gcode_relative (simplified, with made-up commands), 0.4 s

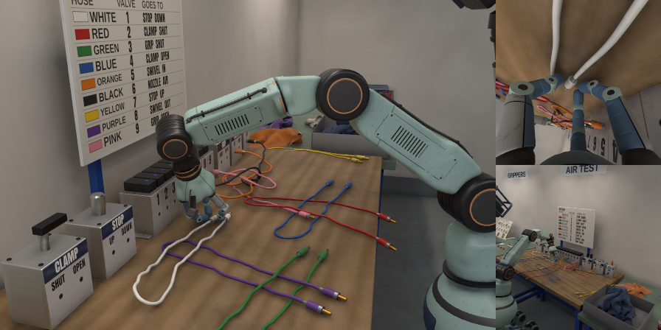R 564 69 16, -8 -47 -88, 97 -22 3, 19, tips 0 -34 146, 7 5 146, -8 5 146. Base. Camera 179 999 461, 28 -91 -30, -96 -29 -1

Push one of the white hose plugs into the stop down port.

G91 G1 X0.7 Y0.2 Z-3.2 A0.0 B0.0 C0.0 S9.5
M100 (thumb) 0.0 16.8 0.2
M100 (index) -6.8 -7.2 -2.2
